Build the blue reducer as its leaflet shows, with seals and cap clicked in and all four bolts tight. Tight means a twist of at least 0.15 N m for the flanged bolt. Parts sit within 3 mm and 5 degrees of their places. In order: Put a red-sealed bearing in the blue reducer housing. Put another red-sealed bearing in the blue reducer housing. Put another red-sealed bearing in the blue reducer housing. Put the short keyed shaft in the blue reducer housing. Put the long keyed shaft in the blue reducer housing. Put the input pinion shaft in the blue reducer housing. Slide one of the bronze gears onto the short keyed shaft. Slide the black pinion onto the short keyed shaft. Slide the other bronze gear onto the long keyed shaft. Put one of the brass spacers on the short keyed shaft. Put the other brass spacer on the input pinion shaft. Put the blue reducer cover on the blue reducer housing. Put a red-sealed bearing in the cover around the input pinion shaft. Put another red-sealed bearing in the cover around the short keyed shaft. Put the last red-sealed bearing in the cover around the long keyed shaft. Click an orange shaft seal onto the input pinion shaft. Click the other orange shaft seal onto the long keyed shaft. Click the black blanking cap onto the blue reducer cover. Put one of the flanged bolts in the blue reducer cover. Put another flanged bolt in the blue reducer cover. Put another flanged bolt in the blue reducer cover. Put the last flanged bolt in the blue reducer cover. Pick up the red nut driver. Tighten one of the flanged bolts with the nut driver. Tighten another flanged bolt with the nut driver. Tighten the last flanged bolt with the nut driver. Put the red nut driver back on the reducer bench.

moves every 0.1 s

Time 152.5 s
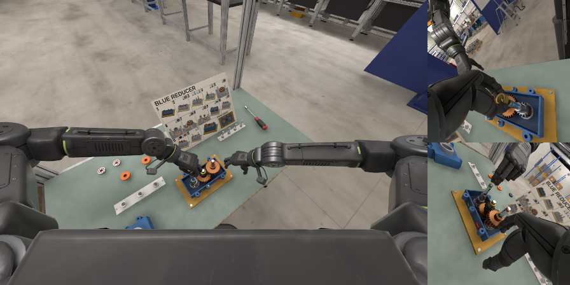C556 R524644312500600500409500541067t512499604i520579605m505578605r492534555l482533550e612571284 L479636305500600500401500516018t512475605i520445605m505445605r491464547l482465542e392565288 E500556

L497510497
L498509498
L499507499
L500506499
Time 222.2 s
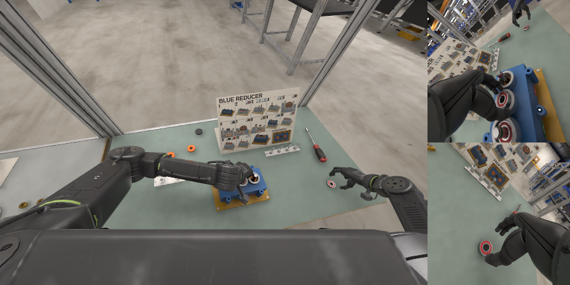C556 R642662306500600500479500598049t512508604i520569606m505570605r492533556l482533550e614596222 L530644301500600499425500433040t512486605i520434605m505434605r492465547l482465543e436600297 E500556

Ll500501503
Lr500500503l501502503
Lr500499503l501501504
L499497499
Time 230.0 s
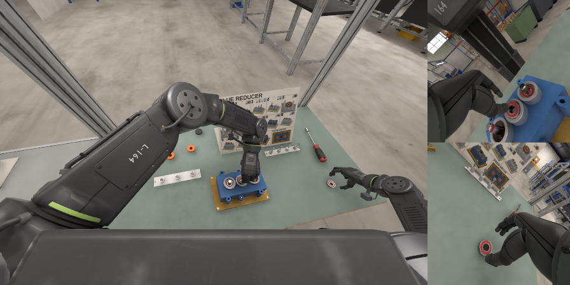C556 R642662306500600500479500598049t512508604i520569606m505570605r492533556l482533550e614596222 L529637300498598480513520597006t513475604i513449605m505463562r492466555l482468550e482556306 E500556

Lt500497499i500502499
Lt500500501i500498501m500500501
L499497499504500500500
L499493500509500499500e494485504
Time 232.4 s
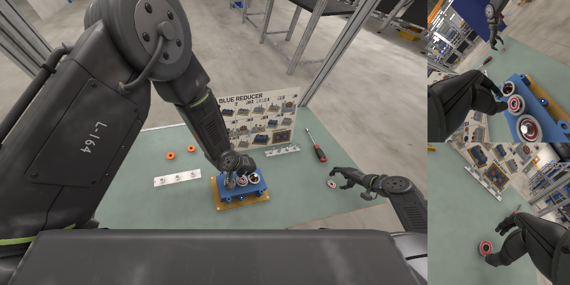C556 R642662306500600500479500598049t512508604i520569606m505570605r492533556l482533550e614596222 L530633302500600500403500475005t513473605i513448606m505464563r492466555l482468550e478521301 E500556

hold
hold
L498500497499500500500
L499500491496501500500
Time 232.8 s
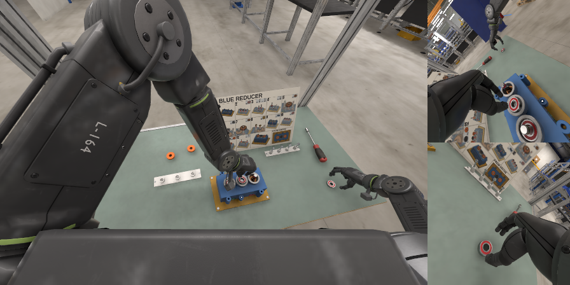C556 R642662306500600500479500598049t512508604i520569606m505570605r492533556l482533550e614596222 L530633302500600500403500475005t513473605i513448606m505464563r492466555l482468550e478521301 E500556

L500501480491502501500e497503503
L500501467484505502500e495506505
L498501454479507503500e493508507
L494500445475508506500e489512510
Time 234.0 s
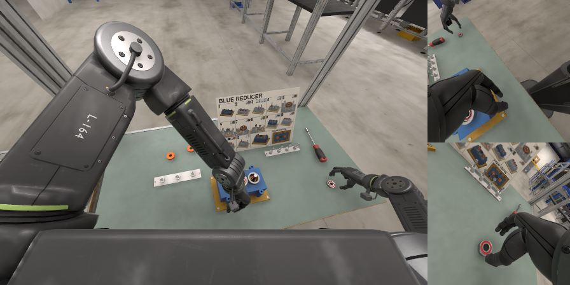C556 R642662306500600500479500598049t512508604i520569606m505570605r492533556l482533550e614596222 L516634273462586465411455487005t513473605i513448606m505464563r492466555l482468550e464535311 E500556

L512498544529475499500e478526509
L520492550530471492500e481524507
L524485551528470486500e483523505
L524481548525471482500
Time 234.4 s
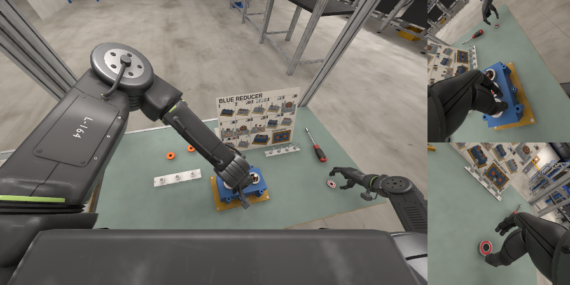C556 R642662306500600500479500598049t512508604i520569606m505570605r492533556l482533550e614596222 L523632289477596484419472448005t513473605i513448606m505464563r492466555l482468550e457543313 E500556

L521479542521474481500
L516480533516479482500
L511484522511485486500
L506490512507491491500
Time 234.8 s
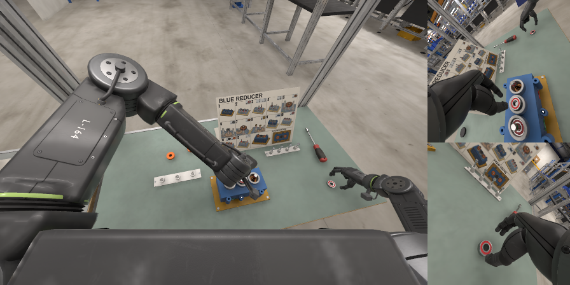C556 R642662306500600500479500598049t512508604i520569606m505570605r492533556l482533550e614596222 L529626300498600498431497428005t513473605i513448606m505464563r492466555l482468550e453547314 E500556

hold
hold
L499499499
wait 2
L499504498498494501500
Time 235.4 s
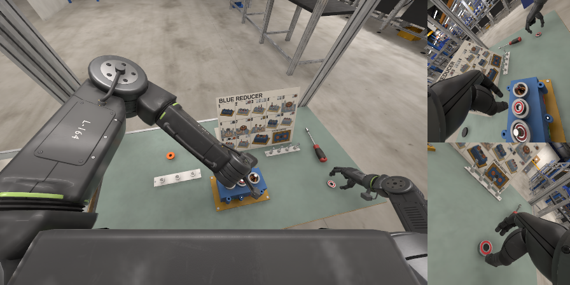C556 R642662306500600500479500598049t512508604i520569606m505570605r492533556l482533550e614596222 L530625301500600500433500426005t513473605i513448606m505464563r492466555l482468550e452548314 E500556

L499509498496487502500
L499512498494481503500
L499513499493479503500
L499514498493479503500e508530498
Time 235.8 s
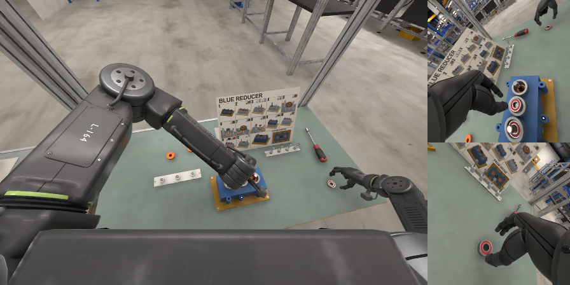C556 R642662306500600500479500598049t512508604i520569606m505570605r492533556l482533550e614596222 L530629301498600494446494416005t513473605i513448606m505464563r492466555l482468550e455552314 E500556

L499514499493479503500e505536497
L499514498493478504500e504539496
L498514498493478504500e509525496
L498515498494478504500e516512496
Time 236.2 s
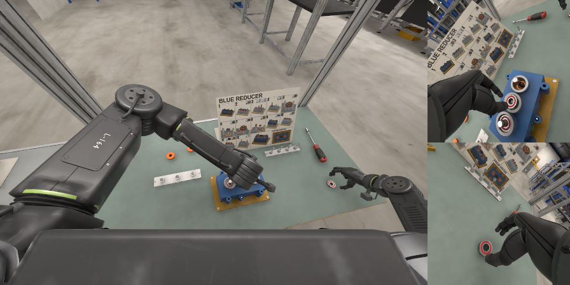C556 R642662306500600500479500598049t512508604i520569606m505570605r492533556l482533550e614596222 L530634301497599485469484406005t513473605i513448606m505464563r492466555l482468550e457563313 E500556

L499514498494480503500e518501497
L499514498496486502500
L499513497
L498513497
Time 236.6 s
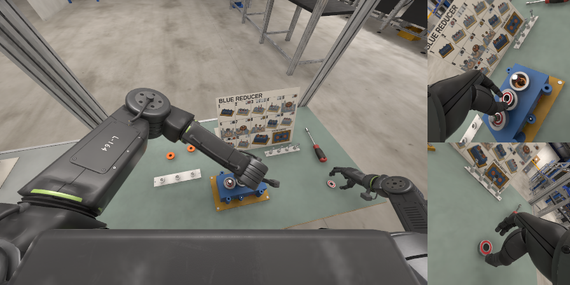C556 R642662306500600500479500598049t512508604i520569606m505570605r492533556l482533550e614596222 L530639300497598479487479403005t513473605i513448606m505464563r492466555l482468550e461564312 E500556

L498511497
L498508497
hold
hold
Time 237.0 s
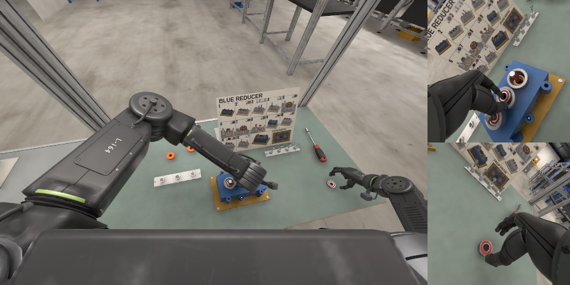C556 R642662306500600500479500598049t512508604i520569606m505570605r492533556l482533550e614596222 L530642299497598479487479403005t513473605i513448606m505464563r492466555l482468550e461566312 E500556

hold
hold
L499502498
L499504498
L499505497e501508498
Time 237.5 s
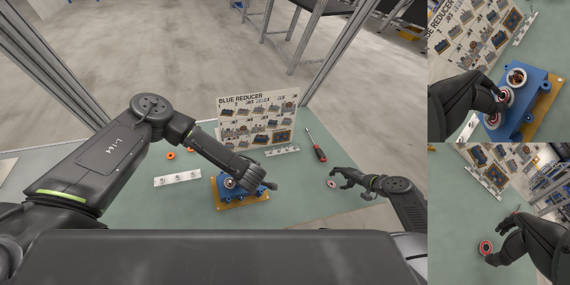C556 R642662306500600500479500598049t512508604i520569606m505570605r492533556l482533550e614596222 L529643299497598479487479403005t513473605i513448606m505464563r492466555l482468550e462567312 E500556

L499506497
L499506497500499500500
L499506497
hold
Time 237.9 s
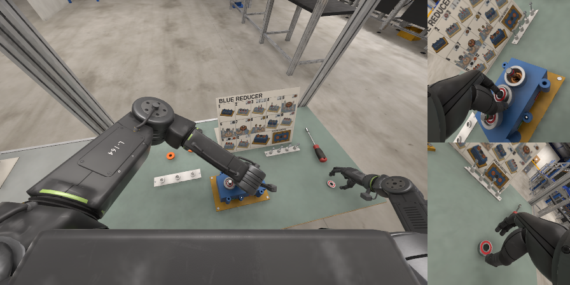C556 R642662306500600500479500598049t512508604i520569606m505570605r492533556l482533550e614596222 L529645298497598479488478403005t513473605i513448606m505464563r492466555l482468550e462570311 E500556

hold
hold
Lt500495500i500503500
Lt499493500i500506500
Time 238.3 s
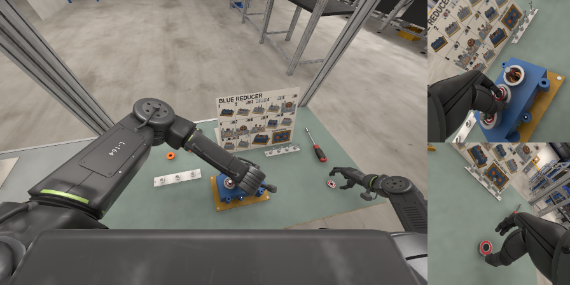C556 R642662306500600500479500598049t512508604i520569606m505570605r492533556l482533550e614596222 L530645298497598479488478403002t513471605i513449606m505464563r492466555l482468550e462570311 E500556

Lt499493500
Lt500496499i500503499
Lt501493497i501508497m500500499
Lt501488495i502512495m500500497r500500498l500500498
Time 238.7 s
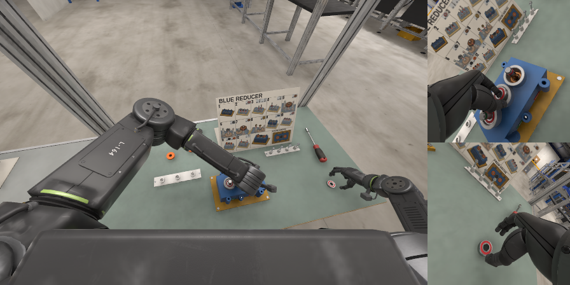C556 R642662306500600500479500598049t512508604i520569606m505570605r492533556l482533550e614596222 L530645298497598479488478403000t513469605i513450606m505463562r492466555l482468550e462570311 E500556

Lt502486495i503514495
Lm500500497r500500497l501500498
Li502513495m500500497l501499498
Lt501487495r500500498
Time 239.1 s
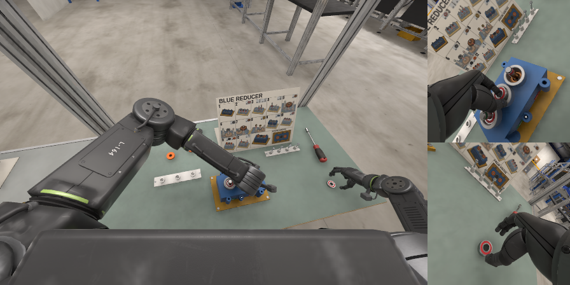C556 R642662306500600500479500598049t512508604i520569606m505570605r492533556l482533550e614596222 L530645298497598479488478403000t513468605i514451606m505463558r492466552l483467547e462570311 E500556

L500499499501501500500m500500497r499500498l500500498
L499498498504503499500
L498496497508505498500m500500497r500500498l500500498e506490501
L498494497511507497500e510485501
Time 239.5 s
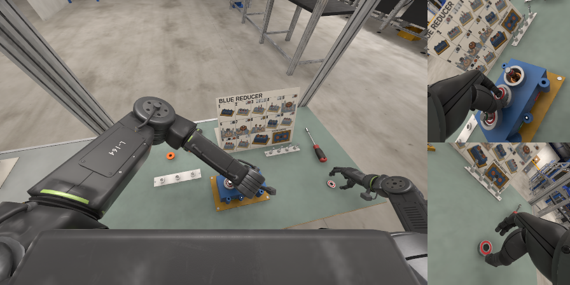C556 R642662306500600500479500598049t512508604i520569606m505570605r492533556l482533550e614596222 L529645298498599484484484403000t513468605i513451606m505463555r492467550l482467545e462569311 E500556

L498494496512508497500e513481501
L498494496512508498500m500499498r500499499l500499499e516479500
L498494497512508498500e516480499
L498495497e512485499
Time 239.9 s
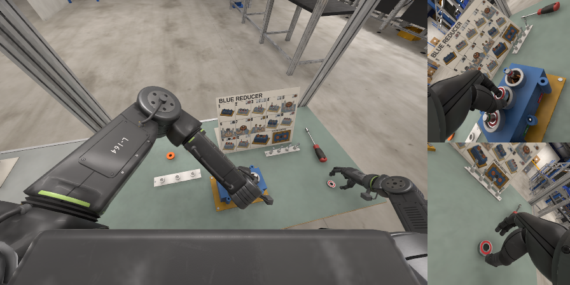C556 R642662306500600500479500598049t512508604i520569606m505570605r492533556l482533550e614596222 L529643298499600498475497403000t513468605i513451606m505462553r492466548l482466544e466563312 E500556

L498497498505503499500r499499499l500499499e508491499
hold
L499499499
hold
Lr500499499
hold
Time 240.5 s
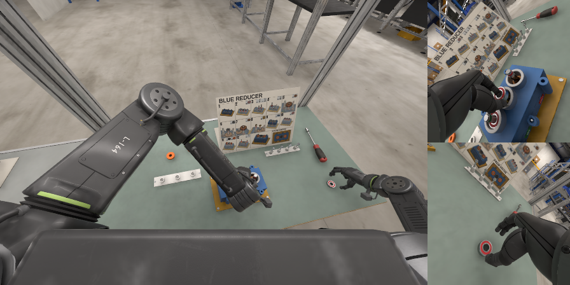C556 R642662306500600500479500598049t512508604i520569606m505570605r492533556l482533550e614596222 L529642298500600500474500404000t513468605i513451606m505462553r491464547l482465543e468560311 E500556

L499499499
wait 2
L497487500e497489502
L494476503e494480503
L486473511e480480506
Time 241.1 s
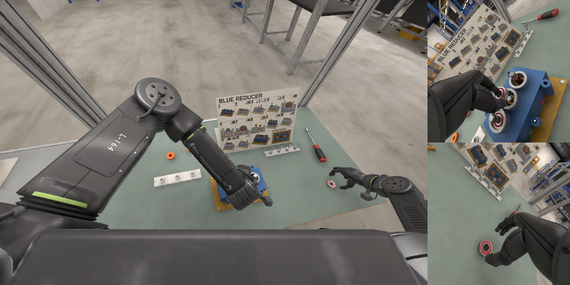C556 R642662306500600500479500598049t512508604i520569606m505570605r492533556l482533550e614596222 L528638299500600500474500404000t513468605i513451606m505462553r491464547l482465543e467557312 E500556

L477481520e465489508
L466497529e453499508
L458514536
L455527539e450514502
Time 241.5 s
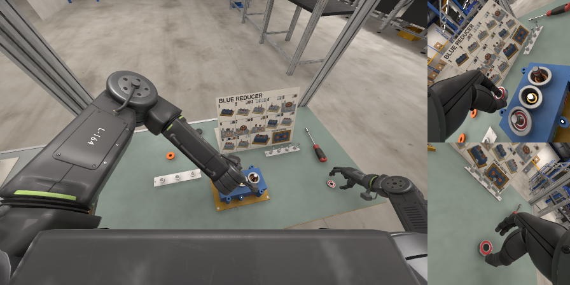C556 R642662306500600500479500598049t512508604i520569606m505570605r492533556l482533550e614596222 L518638308500600500473500404000t513468605i513451606m505462553r491464547l482465543e454555314 E500556

L456534539e448521499
L456537538500499500500e448527495
L456539537e453527492
L457540536e453533487
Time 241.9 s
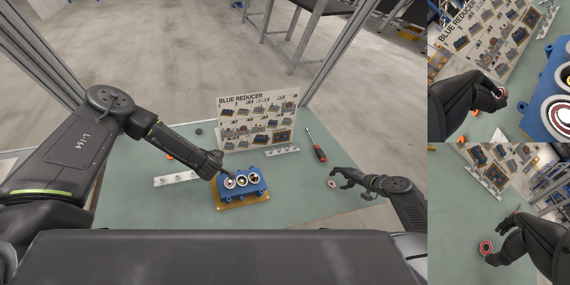C556 R642662306500600500479500598049t512508604i520569606m505570605r492533556l482533550e614596222 L504650321500600500474500403000t513468605i513451606m505462553r491464547l482465543e438563313 E500556

L459542534e456538483
L466542528e467537483
L474541521e483530487
L484533512e495521492
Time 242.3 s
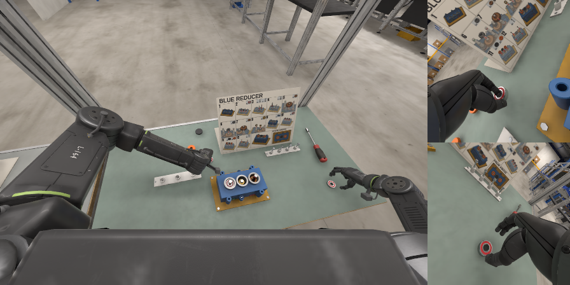C556 R642662306500600500479500598049t512508604i520569606m505570605r492533556l482533550e615596222 L494664330500600499474499403000t513468605i513451606m505462553r491464547l482465543e427574308 E500556

L493525505e501518494
L498517501502500500500e501517494
L499512499e500516494
L499510499503500500500e499516493
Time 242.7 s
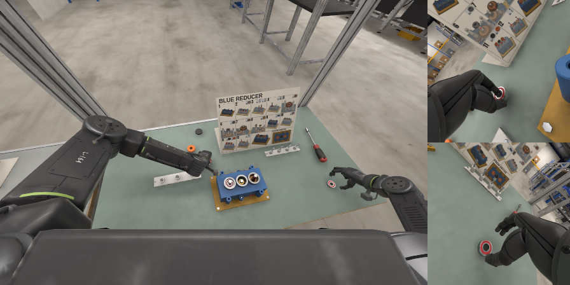C556 R642662306500600500479500598049t512508604i520569606m505570605r492533556l482533550e614596222 L493670331500600501474501403000t513468605i513451606m505462553r491464547l482465543e426580306 E500556

L499509498503500500500t502490497i502510497e499515493
Lt500497499i500503499e500512495
L499503499t500501500i500499500
L499501499501500500500t500501500
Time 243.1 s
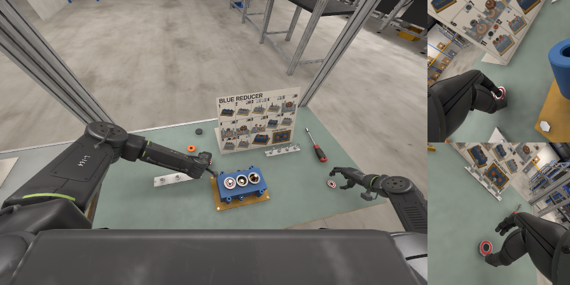C556 R642662306500600500479500598049t512508604i520569606m505570605r492533556l482533550e614596222 L493672331499600503474503403001t513469605i513449606m505462553r491464547l482465543e426583305 E500556

L499500499t500502500i500499500
Lt500503500i500498500
Lt500504500i499497499
Lt500505500
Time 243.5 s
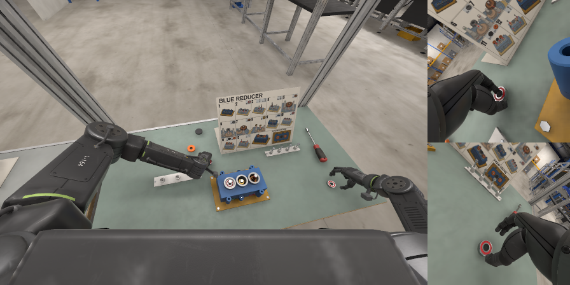C556 R642662306500600500479500598049t512508604i520569606m505570605r492533556l482533550e614596222 L493672331499600503474503403004t513471604i513447605m505462553r491464547l482465543e426583304 E500556

Lt500505500i500499500
hold
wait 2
L499499499500501500500
Lt500501501
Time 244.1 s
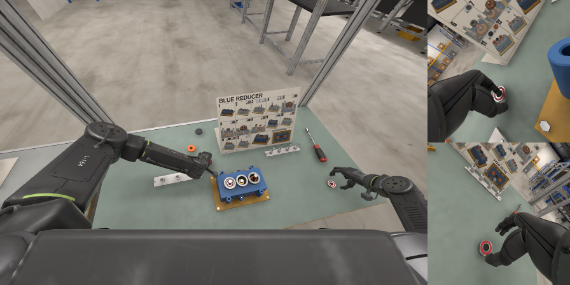C556 R642662306500600500479500598049t512508604i520569606m505570605r492533556l482533550e614596222 L493672331499600503474503404008t513475604i513446606m505462552r491464547l482465543e426583304 E500556

L499498499500500500500
L499492499500499500500t500499500
L499485499499499500500
L499480500i500501500m500501504r500501503l500501503
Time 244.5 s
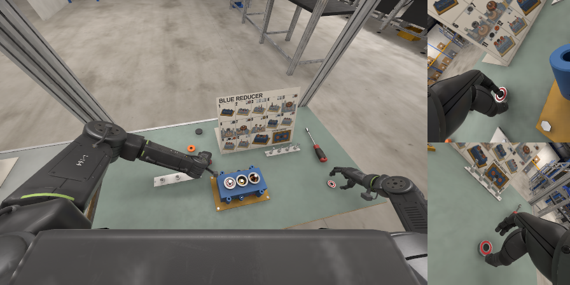C556 R642662306500600500479500598049t512508604i520569606m505570605r492533556l482533550e614596222 L493670331499600503474503403008t513474605i513446606m505462552r491464547l482465543e425582305 E500556

L499478500498500499500
L499477500498500499500m500501507r500501506l500502505e495483505
L499478499498500499500r500501504l500500503
L499483499m500499503r500500503l500500502
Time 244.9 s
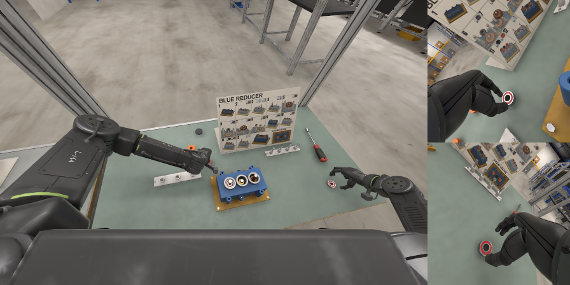C556 R642662306500600500479500598049t512508604i520569606m505570605r492533556l482533550e614596222 L493663331500600501474501403006t513474604i513447606m505464558r492466552l482467547e423577306 E500556

L499491499499500500500m500500502r500500502l501500501
Lm500500502
Ll500500501
Lr500500501l500500501
hold
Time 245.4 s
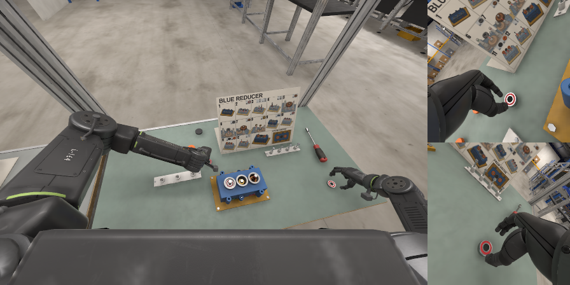C556 R642662306500600500479500598049t512508604i520569606m505570605r492533556l482533550e614596222 L493660331500600500474500403006t513474604i513447606m505464562r492466555l482467549e422576306 E500556

Lt500501500i500498500m500500501
Lt499509502i500489502m499499509
Lt499521502i502478502m498488530
Lt500530499i505472499m498463539
Lt501527497i505476496m500452530
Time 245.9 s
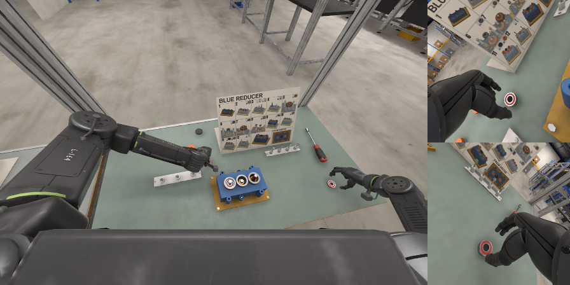C556 R642662306500600500479500598049t512508604i520569606m505570605r492533556l482533550e614596222 L493660331500600500474500403031t512488607i514430608m504459584r492466555l482467549e422576306 E500556

Li505485497m502465512l500500501
Lm502481501
Lm501491500
hold
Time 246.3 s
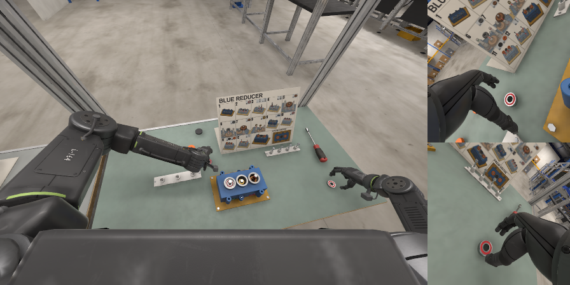C556 R642662306500600500479500598049t512508604i520569606m505570605r492533556l482533550e614596222 L493660331500600500474500403081t513510603i520410604m505413605r492466555l482467550e422576306 E500556

L500499500t500498500i500506501m500504500
L500495504t500492501i500512501m500511500
L501492509t500487501i500514501m500512500
L502495510t500486501i500512500m500512500
